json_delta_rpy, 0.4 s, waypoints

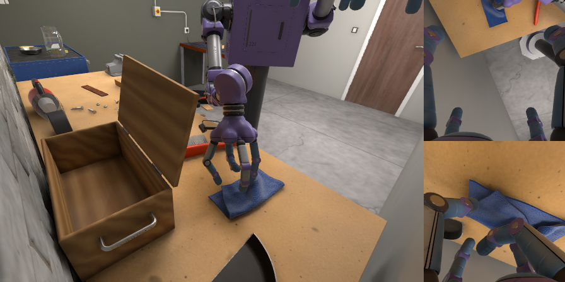R 744 -212 59, 41 6 -91, -15 99 -1, 74, tips 0 -48 179, -23 0 138, 0 46 188, -68 0 179. L 685 -7 500, 0 0 -100, -44 -90 0, 195, tips 0 110 179, 110 0 179, 0 -110 179, -110 0 179. Camera 1196 -324 478, -84 7 -54, 5 100 5

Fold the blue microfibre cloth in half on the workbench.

{"right": {"position": {"x": -0.9, "y": -4.8, "z": -28.5}, "rotation": {"roll": -0.4, "pitch": -1.2, "yaw": -4.3}, "grip": 0.28, "thumb": {"thumb_x": 0.0, "thumb_y": 0.1, "thumb_z": 0.0}, "index": {"index_x": -0.2, "index_y": 0.0, "index_z": -0.3}, "middle": {"middle_x": 0.0, "middle_y": -20.5, "middle_z": -3.9}, "ring": {"ring_x": 0.4, "ring_y": 0.0, "ring_z": 0.0}}, "left": {"position": {"x": -0.2, "y": 0.1, "z": 0.1}}}
